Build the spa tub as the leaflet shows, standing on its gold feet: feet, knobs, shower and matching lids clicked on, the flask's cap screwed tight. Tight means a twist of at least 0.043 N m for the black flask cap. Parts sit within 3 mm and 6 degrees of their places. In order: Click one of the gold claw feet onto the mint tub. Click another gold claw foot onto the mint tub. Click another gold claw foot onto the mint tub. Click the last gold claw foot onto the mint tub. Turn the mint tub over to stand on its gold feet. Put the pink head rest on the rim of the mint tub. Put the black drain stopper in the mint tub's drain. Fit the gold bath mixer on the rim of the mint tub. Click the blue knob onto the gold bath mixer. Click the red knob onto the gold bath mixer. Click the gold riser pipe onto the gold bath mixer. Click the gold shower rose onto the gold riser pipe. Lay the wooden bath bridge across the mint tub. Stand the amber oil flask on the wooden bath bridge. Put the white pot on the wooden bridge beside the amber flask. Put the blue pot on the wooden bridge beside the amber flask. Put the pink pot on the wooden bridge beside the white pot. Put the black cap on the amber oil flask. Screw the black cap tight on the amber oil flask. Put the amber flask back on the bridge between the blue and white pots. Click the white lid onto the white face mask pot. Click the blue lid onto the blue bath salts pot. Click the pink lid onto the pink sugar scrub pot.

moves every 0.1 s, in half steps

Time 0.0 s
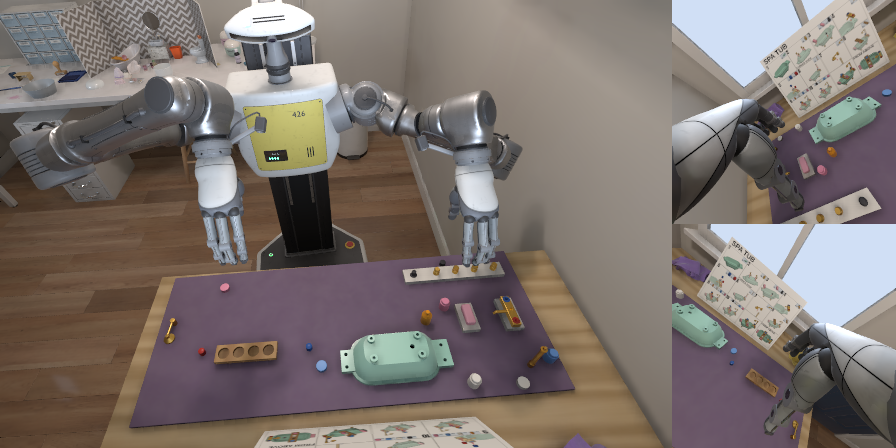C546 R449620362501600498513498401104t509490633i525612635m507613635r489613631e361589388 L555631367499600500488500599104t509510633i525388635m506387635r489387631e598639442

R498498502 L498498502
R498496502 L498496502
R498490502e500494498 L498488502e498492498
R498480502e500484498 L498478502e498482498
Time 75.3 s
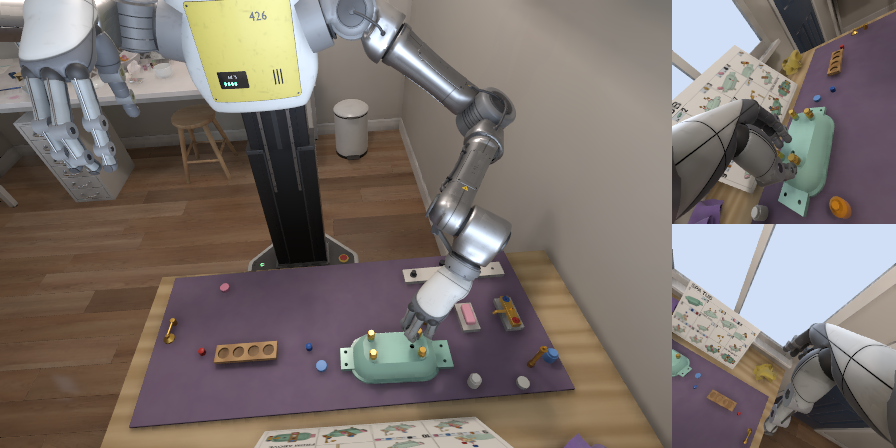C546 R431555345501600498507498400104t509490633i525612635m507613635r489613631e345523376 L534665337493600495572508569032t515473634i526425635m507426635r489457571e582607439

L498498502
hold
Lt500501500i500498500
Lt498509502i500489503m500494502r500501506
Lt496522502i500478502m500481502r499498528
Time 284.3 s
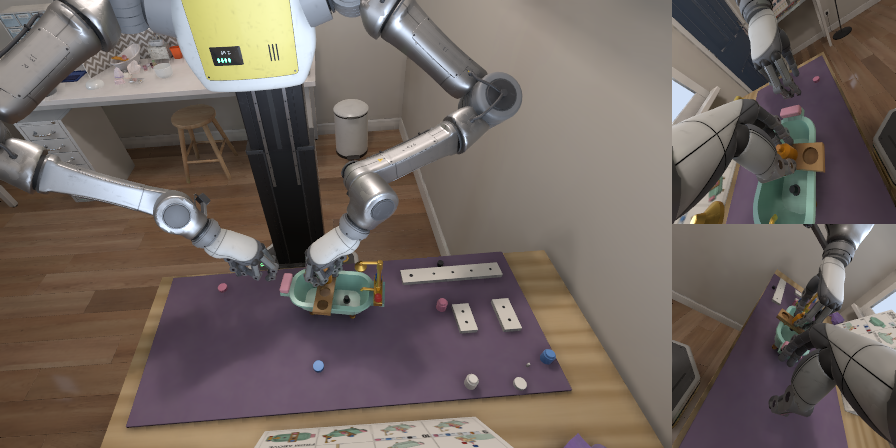C546 R442666373502600502599498487057t513514634i526587636m507587635r489544571e343568377 L486663368500600500592500540021t515468634i527431636m507431636r489453560e577593429

Lt499508500i500492500m500491500r500502505
Li499493500
Lm500497500r500501506
Lt500501500r500501506
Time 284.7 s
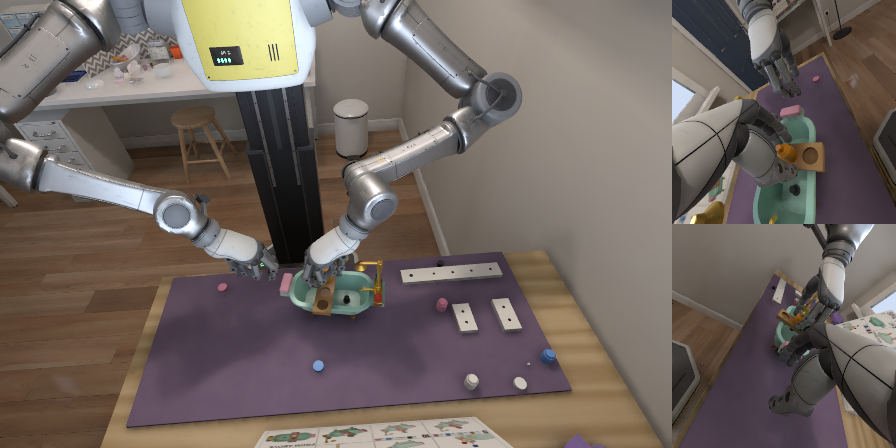C546 R442666373502600502599498487057t513514634i526587636m507587635r489544571e343568377 L486663368500600500592500540036t514476634i526424636m507423636r489455566e577593429

Lr500501505
Lr500501504
hold
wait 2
L498492502
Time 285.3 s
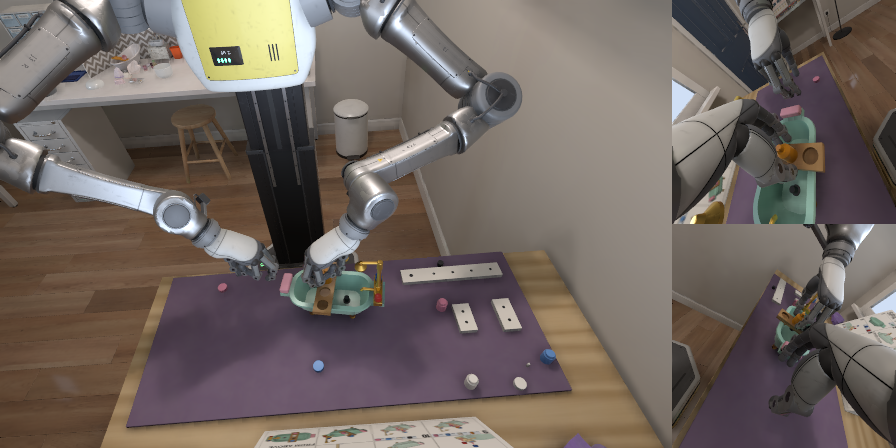C546 R442666373502600502599498487057t513514634i526587636m507587635r489544571e343568377 L486663368500600500592500540036t514476634i526424636m507423636r489456571e577593429

L498482502
L500464502
L500446502
L504428500500498500500
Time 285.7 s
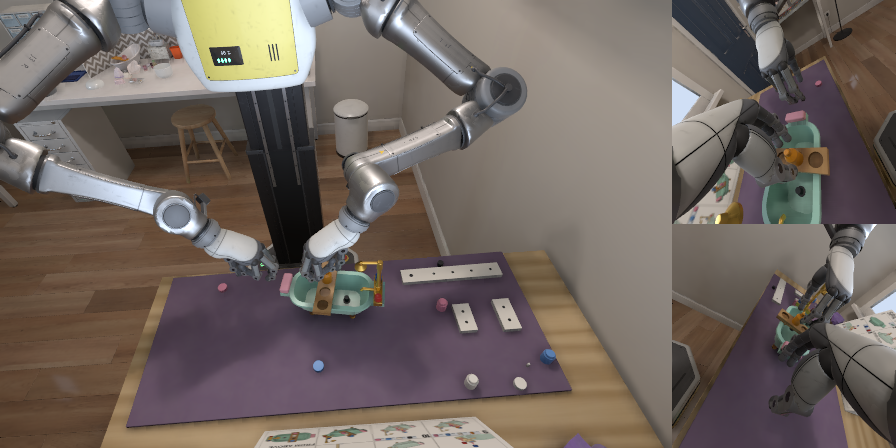C546 R442666373502600502599498487057t513514634i526587636m507587635r489544571e343568377 L486656368500600500592500540036t514476634i526424636m507423636r489456571e579589428

L504412498500496500500
L517406491502492500500
L534406477502488500500
L553418464500486502500
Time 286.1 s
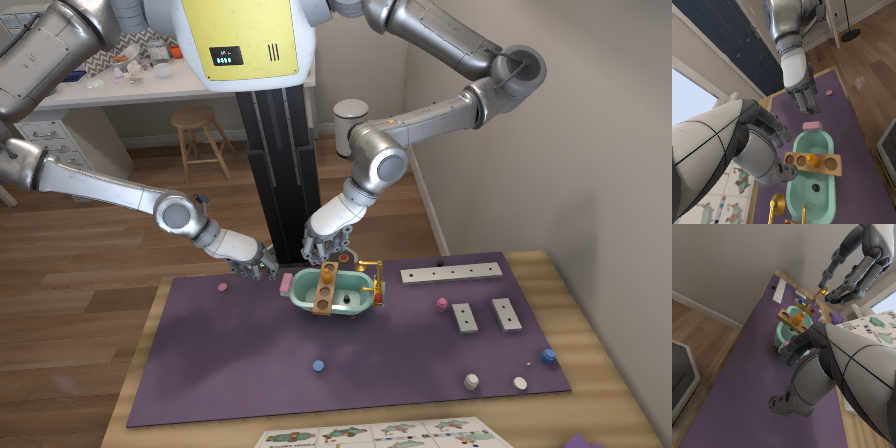C546 R442666373502600502599498487057t513514634i526587636m507587635r489544571e343568377 L490637365500600500589500545036t514476634i526424636m507423636r489456571e585578427

L570438453500486502500
L581458444500486500500
L587474439500486500500
L589488439500486500500
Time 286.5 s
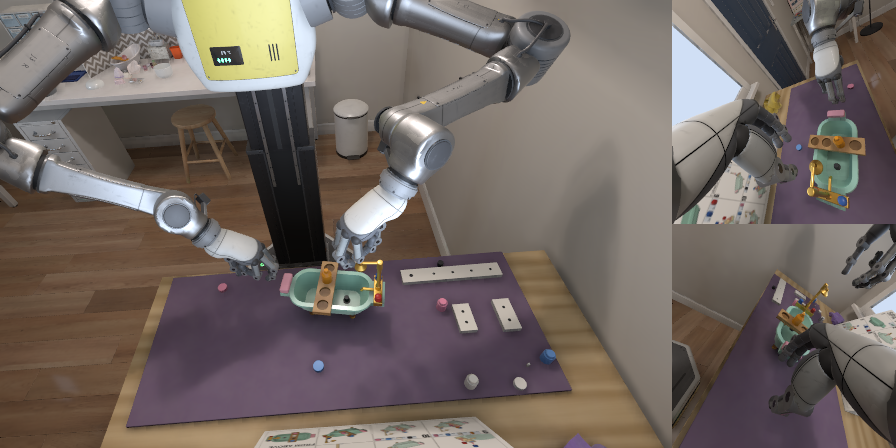C546 R442666373502600502599498487057t513514634i526587636m507587635r489544571e343568377 L507627354499600500584501554036t514476634i526424636m507423636r489456571e590565429

L591498437500486500500
L589510439500486500500
L587518441498486500500
L585526443498488498500
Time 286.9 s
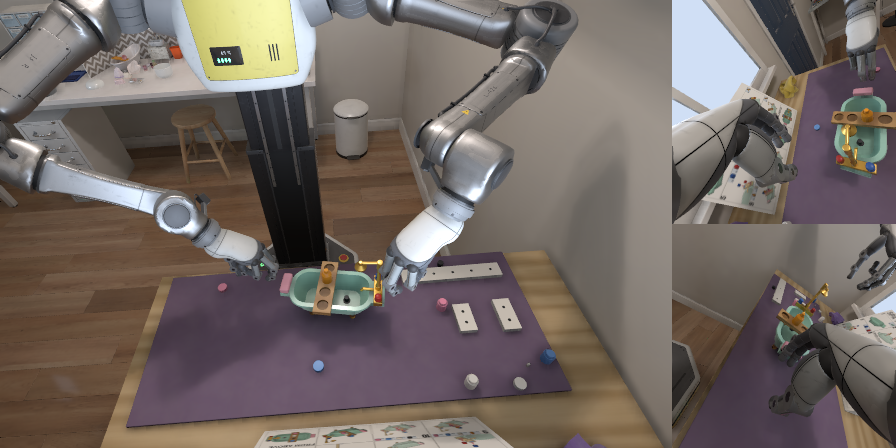C546 R442666373502600502599498487057t513514634i526587636m507587635r489544571e343568377 L527629340498600500578502563036t514476634i526424636m507423636r489456571e591561429

L583534444498488498500
L579544444498486498500
L576554448500486498500
L570564451498488500500
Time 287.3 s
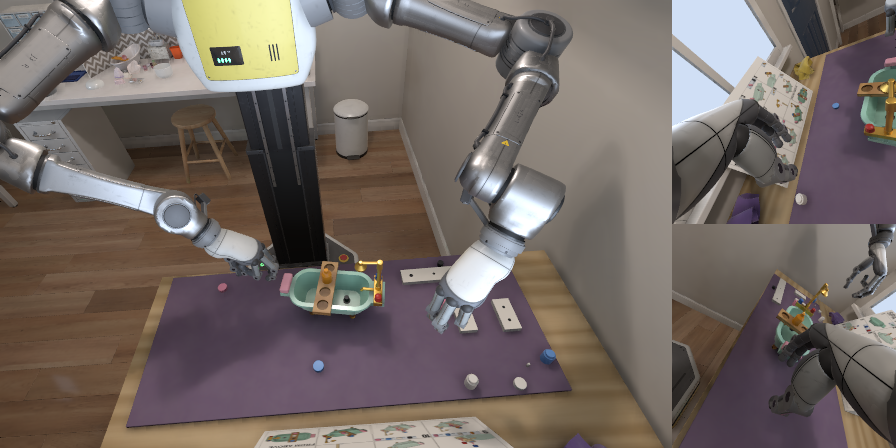C546 R442666373502600502599498487057t513514634i526587636m507587635r489544571e343568377 L545639327498600500572501570036t514476634i526424636m507423636r489456571e588565425

L564572455498488500500e469540465
L557582462498486498500
L547590468498486498500
L532594478498486498500
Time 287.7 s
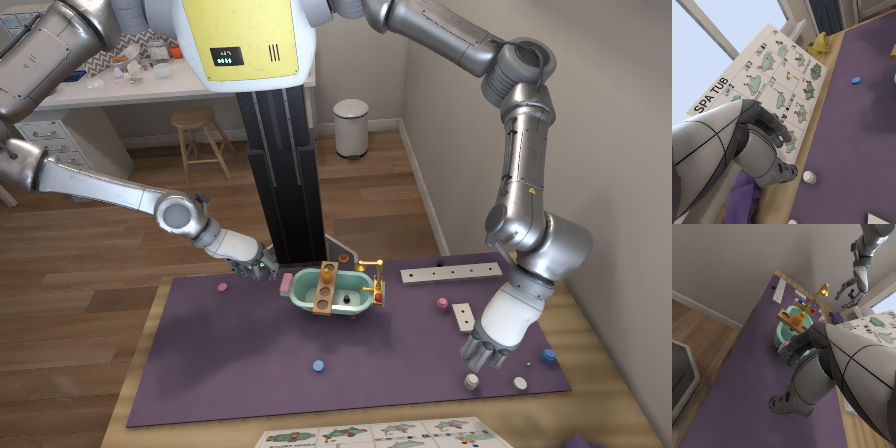C546 R442666373502600502599498487057t513514634i526587636m507587635r489544571e343568377 L558656318497600499565503576036t514476634i526424636m507423636r489456571e581575419

L519592487498488498500
L508578495498492496500
L500560500
L498542504
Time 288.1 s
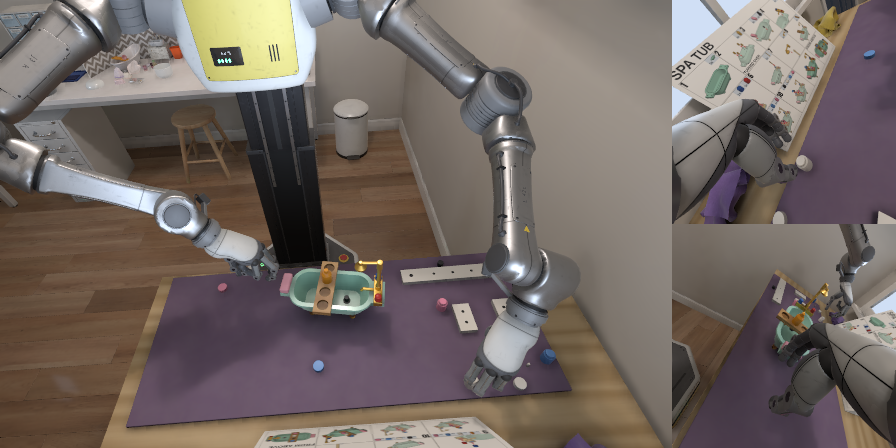C546 R442666373502600502599498487057t513514634i526587636m507587635r489544571e343568377 L561673316498600499560502580036t514476634i526424636m507423636r489456571e573586414

L496528504
L496514504
L498506502
hold
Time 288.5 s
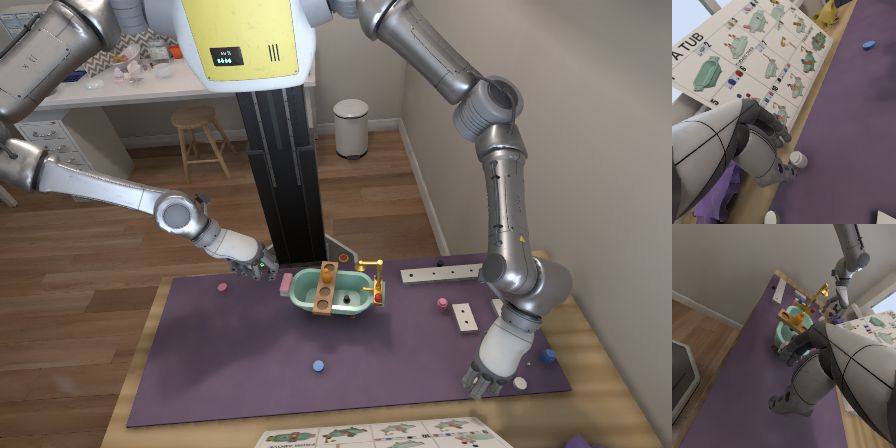C546 R442666373502600502599498487057t513514634i526587636m507587635r489544571e343568377 L561678316498600499560502580036t514476634i526424636m507423636r489456571e570588413

L496498502
hold
hold
hold
hold
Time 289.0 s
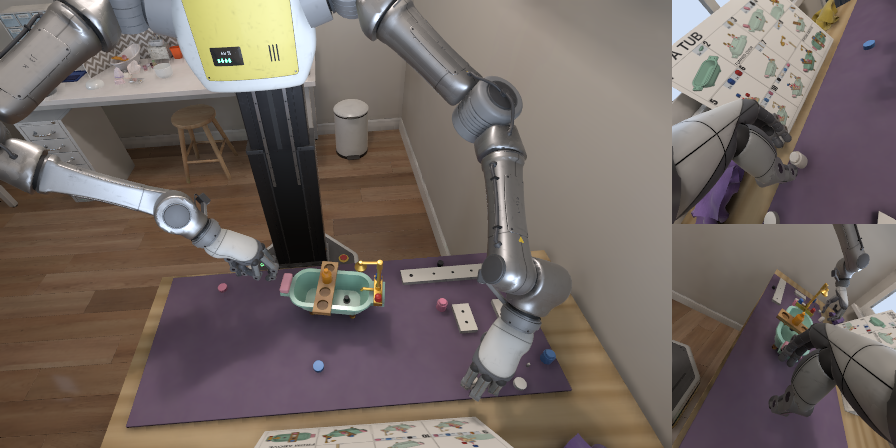C546 R442666373502600502599498487057t513514634i526587636m507587635r489544571e343568377 L561678316498600498560502580036t514476634i526424636m507423636r489456571e570589413

L496510506i500499500m500499500
L493522507502498500500t500503500i500496500m500496500
L494524506
L498516502
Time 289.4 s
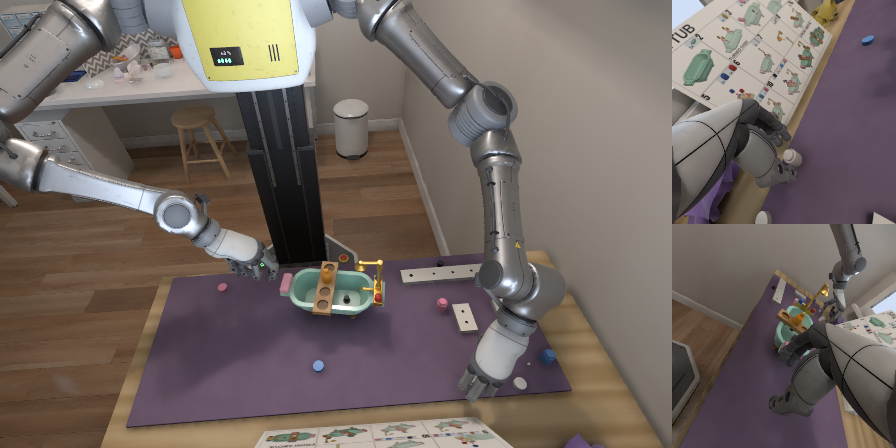C546 R442666373502600502599498487057t513514634i526587636m507587635r489544571e343568377 L560682316498600499559502581041t514478634i526420636m507420636r489456571e568591412

L496512502
L498508504
L500504504
hold
